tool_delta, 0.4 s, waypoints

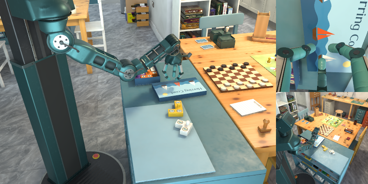R 165 696 1276, 0 100 1, -28 1 -96, 31, tips 0 -24 152, 20 12 152, -20 12 152. Base. Camera 773, -2 52 85, 100 5 0

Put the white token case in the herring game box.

R577625499499501546501t500500500i500500500m500500500 B500500500
